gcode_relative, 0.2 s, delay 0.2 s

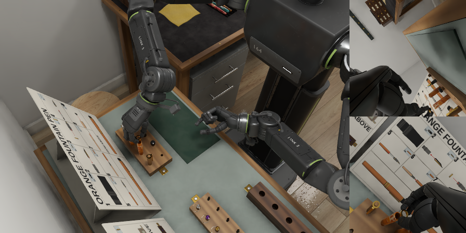R 562 -106 119, -1 -1 -100, 100 1 -1, 10, tips 13 28 104, 20 51 106, 5 51 105, -8 34 50, -18 34 45. L 386 -21 103, 96 -26 -14, 26 97 0, 11, tips 12 -23 104, 13 -56 105, 5 -37 62, -8 -34 55, -18 -33 50. Base. Camera 791 344 917, -37 -45 -81, -78 63 0

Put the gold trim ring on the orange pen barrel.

T1 G91 G1 X0.0 Y0.0 Z0.0 A0.0 B0.0 C0.0 S0.0
T2 G91 G1 X-0.2 Y-0.3 Z0.1 A0.0 B0.0 C0.0 S10.5
